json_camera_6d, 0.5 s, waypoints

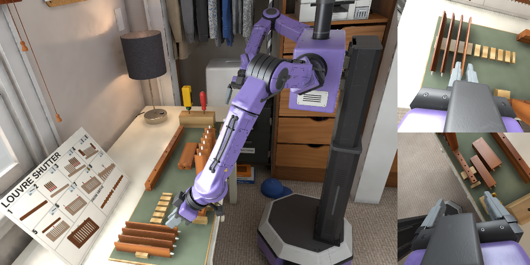R 181 -139 1286, -26 96 -7, -85 -20 49, 94. L -84 279 863, -57 64 52, 20 -51 84, 15. Base. Camera 746, -9 -86 -50
{"right": {"position": [0.181, -0.139, 1.286], "rotation": [-0.457, -0.190, -0.869, -0.850, -0.195, 0.489], "gripper": 0.094}, "left": {"position": [-0.084, 0.279, 0.863], "rotation": [-0.800, -0.577, -0.165, 0.196, -0.511, 0.837], "gripper": 0.015}, "base": [0.000, 0.000, 0.000]}

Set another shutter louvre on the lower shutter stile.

{"right": {"position": [0.181, -0.139, 1.286], "rotation": [-0.456, -0.190, -0.869, -0.850, -0.196, 0.489], "gripper": 0.094}, "left": {"position": [-0.081, 0.320, 0.887], "rotation": [-0.800, -0.576, -0.166, 0.195, -0.512, 0.837], "gripper": 0.015}, "base": [0.000, 0.000, 0.001]}
